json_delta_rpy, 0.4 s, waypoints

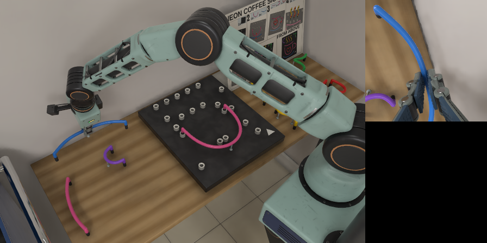R 686 272 851, 35 -5 -94, 92 -17 35, 9. Base. Camera -51 547 1695, 48 -46 -75, -69 -72 0

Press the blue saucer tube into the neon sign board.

{"arm": {"position": {"x": -75.3, "y": -23.1, "z": 55.7}, "rotation": {"roll": -0.3, "pitch": 0.0, "yaw": -12.3}, "grip": 0.06}, "base": {"forward": 0.1, "left": 0.0, "turn_left": 0.0}}
